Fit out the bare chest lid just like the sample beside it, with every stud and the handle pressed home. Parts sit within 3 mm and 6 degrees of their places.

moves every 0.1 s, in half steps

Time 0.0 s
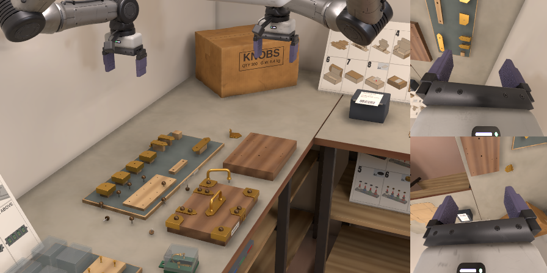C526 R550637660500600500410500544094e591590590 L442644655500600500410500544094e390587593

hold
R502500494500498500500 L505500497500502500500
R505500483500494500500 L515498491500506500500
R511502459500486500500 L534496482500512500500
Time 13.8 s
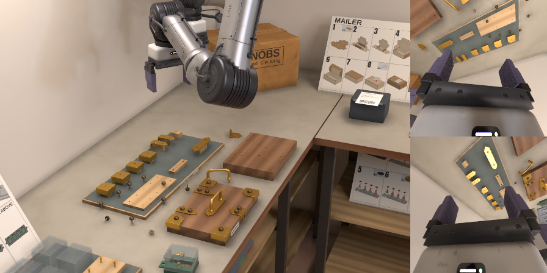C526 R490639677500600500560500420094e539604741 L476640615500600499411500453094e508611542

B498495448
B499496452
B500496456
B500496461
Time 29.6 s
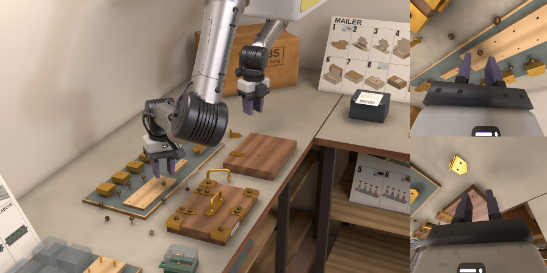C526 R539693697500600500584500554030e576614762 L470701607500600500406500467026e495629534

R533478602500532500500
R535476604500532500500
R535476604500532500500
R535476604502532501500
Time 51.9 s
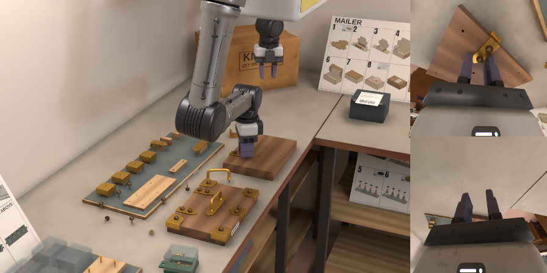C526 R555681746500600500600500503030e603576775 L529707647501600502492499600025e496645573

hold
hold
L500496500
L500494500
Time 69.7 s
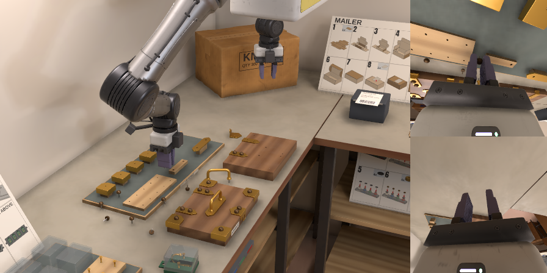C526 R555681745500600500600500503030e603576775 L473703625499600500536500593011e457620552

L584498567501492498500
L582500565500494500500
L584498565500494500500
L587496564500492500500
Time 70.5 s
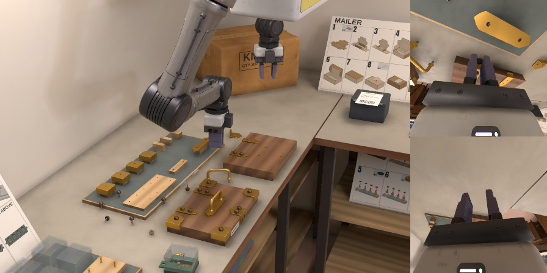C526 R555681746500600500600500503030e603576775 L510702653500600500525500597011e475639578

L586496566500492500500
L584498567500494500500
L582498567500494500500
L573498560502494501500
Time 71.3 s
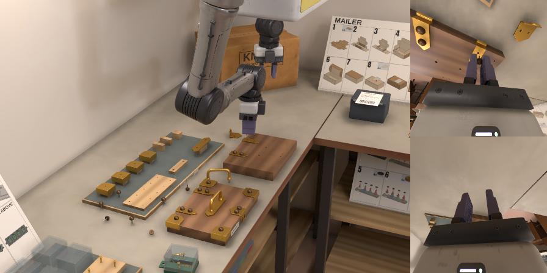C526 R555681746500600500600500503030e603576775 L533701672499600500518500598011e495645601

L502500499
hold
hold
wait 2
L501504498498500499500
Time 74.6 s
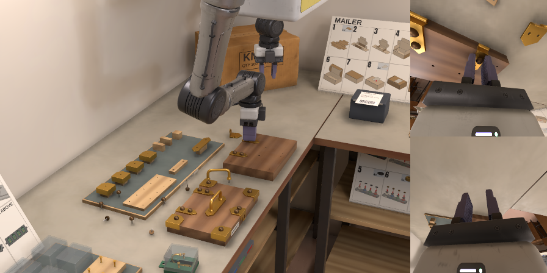C526 R555681746500600500600500503030e603576775 L534706672501600497518503598016e497645602

L500484500504500501500
L500486500504500501500
L499492502504500501500
L499496502
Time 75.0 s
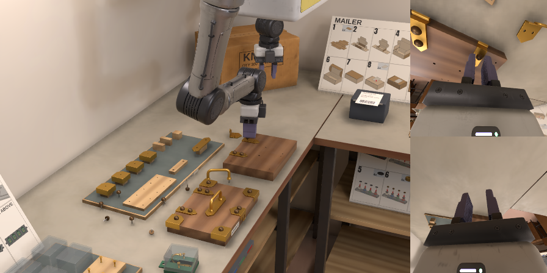C526 R555681745500600500600500503030e603576775 L534703672500600500518500598016e496645601

hold
L500500500500500500484
hold
hold
hold
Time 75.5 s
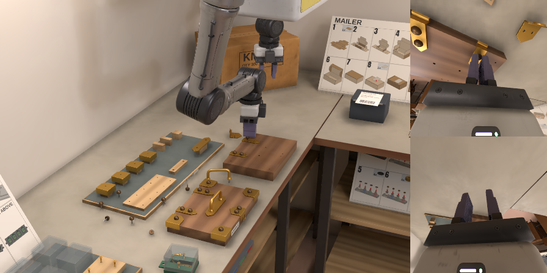C526 R555681745500600500600500503030e603576775 L534703672500600500518500598001e496645601

hold
hold
hold
L500502500
L500506500
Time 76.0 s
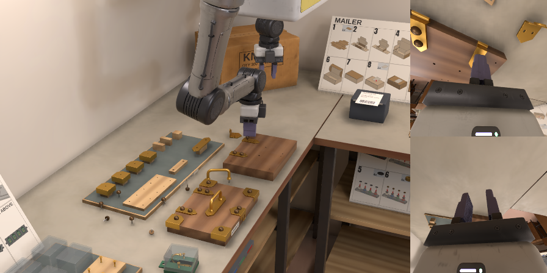C526 R555681745500600500600500503030e603576775 L534704672500600500518500598000e496645601

L500510500
L501512498
L501518498
L501520498
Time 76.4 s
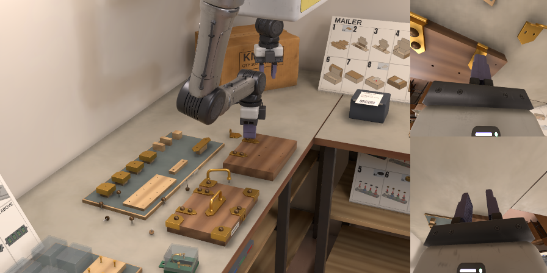C526 R555681745500600500600500503030e603576775 L534705672500600500518500598000e496645601

L501516498
L501516498
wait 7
L501508498
L501498498
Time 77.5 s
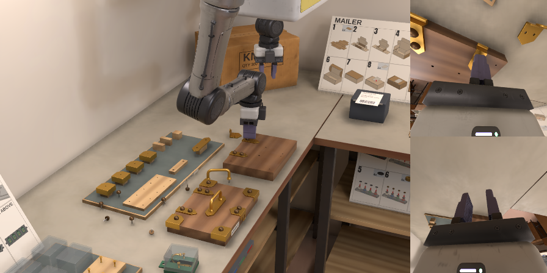C526 R555681746500600500600500503030e603576775 L534705672499600500518500598000e496645601

L497482495e499502489
L487468486500500500526
L463472468
L439486449
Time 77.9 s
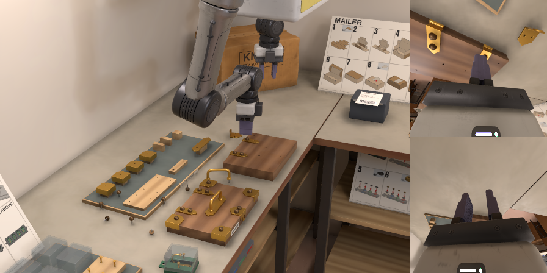C526 R555681746500600500600500503030e603576775 L529700667499600500518500598000e493645597

L425496433
L422500428
L421502430
R500500500 L418504433
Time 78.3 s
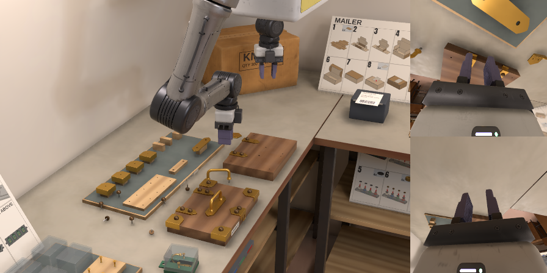C526 R555681745500600500600500503030e603576775 L512700652500600500518500598026e481642581

L416504433
L417504431
L415500428
L412500425
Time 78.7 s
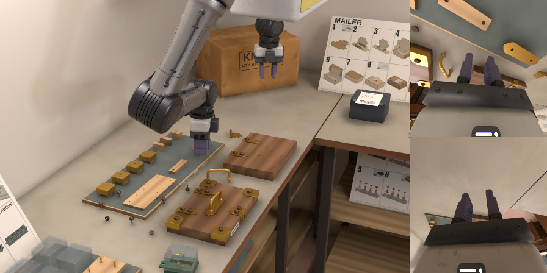C526 R555681745500600500600500503030e603576775 L494700638500600500518500598026e470634565

L412500427
L415504428
L417504429
L415504428
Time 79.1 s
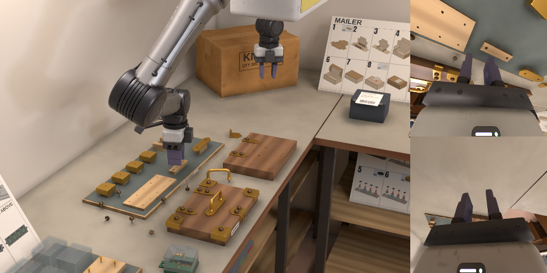C526 R555681745500600500600500503030e603576775 L476701622500600500518500598026e462623551

L418504427500502500500
L417504429
L417504429
L417502429
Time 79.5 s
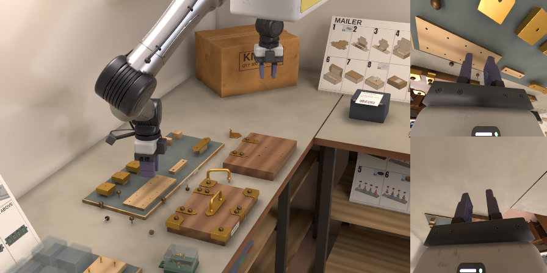C526 R555681745500600500600500503030e603576775 L458702607500600500519500598026e457612540

L419500431
L426500437
L446498453
L468498471
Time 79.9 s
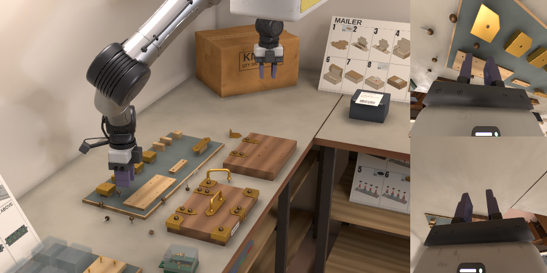C526 R555681745500600500600500503030e603576775 L444701595500600500519500598026e455603533

L487500486
hold
L500502500
hold
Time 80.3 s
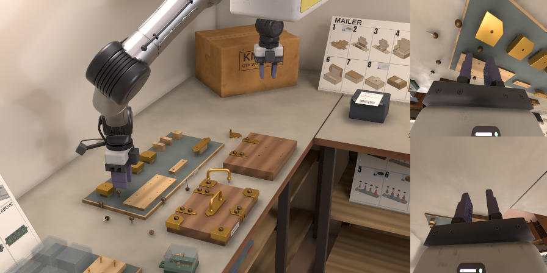C526 R555681745500600500600500503030e603576775 L443702594500600500519500598026e455602533

hold
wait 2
L500504500
L500512500
L502522501
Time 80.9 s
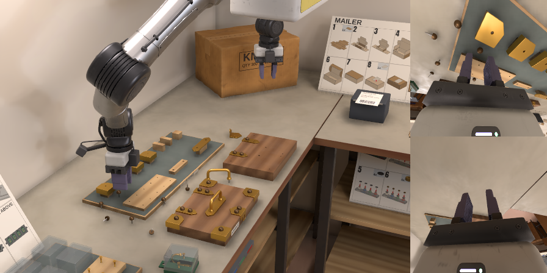C526 R555681745500600500600500503030e603576775 L443703594500600500519500598026e455603533

L502528501
L501526502
L498520499
L498512499
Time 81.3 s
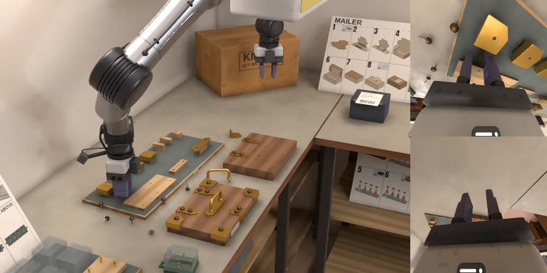C526 R555681745500600500600500503030e603576775 L443708594500600500519500598026e455606536

L500508500
hold
hold
L500500500500500500481
hold
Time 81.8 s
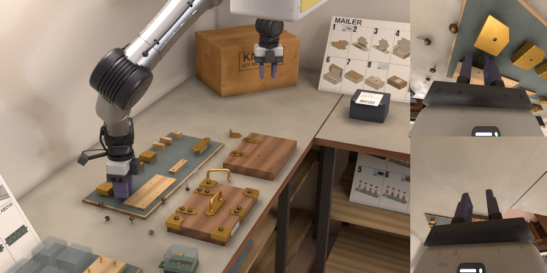C526 R555681745500600500600500503030e603576775 L443709594500600500519500598026e456607536

hold
hold
hold
hold
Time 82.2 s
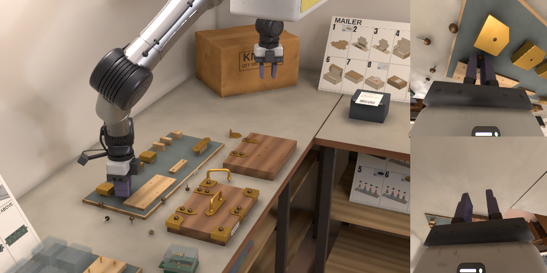C526 R555681745500600500600500503030e603576775 L443709594500600500519500598011e456607536

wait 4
L499492502
L501484502
L512474509
L527470522
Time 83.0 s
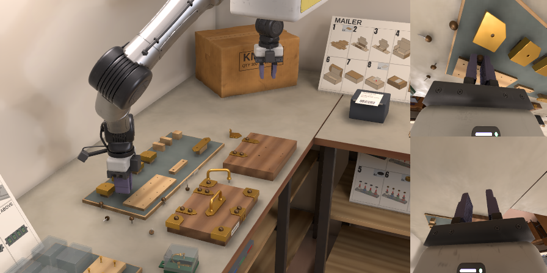C526 R555681745500600500600500503030e603576775 L444706595500600500519500598011e455606535

L551478540
L574490557
L586498566
L588500568
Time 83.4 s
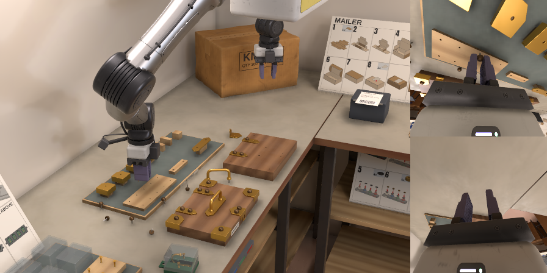C526 R555681745500600500600500503030e603576775 L458703606500600500519500598011e457611538

L586500566
L589498565
L589498565
L586496566
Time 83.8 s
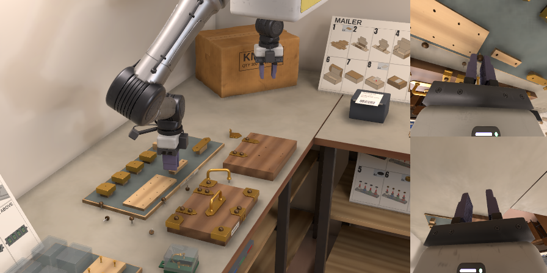C526 R555681745500600500600500503030e603576775 L477702620500600500519500598011e462621547

L586496568
L587496570
L589496569
L588496568500498500500
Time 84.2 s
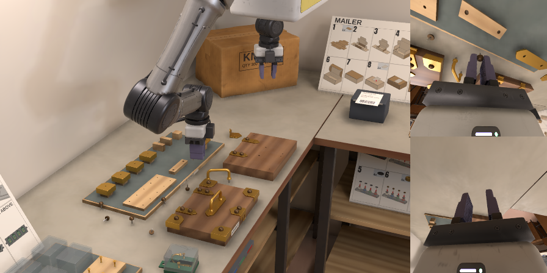C526 R555681745500600500600500503030e603576775 L496702634500600500519500598011e469632561

L588496568
L586496568
L586496568
L586496568
